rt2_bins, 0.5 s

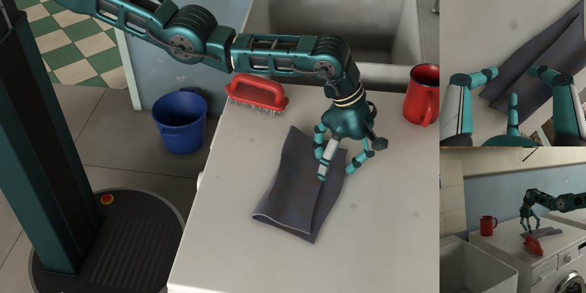R 684 -111 29, -18 -17 -97, -97 -14 20, 61, tips 0 -39 153, 34 19 152, -34 19 152. Camera 672 -850 807, -20 68 -70, 97 22 -7

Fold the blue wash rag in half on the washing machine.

0 128 128 124 129 128 128 149 128 128 128 128 128 128 128 128 128
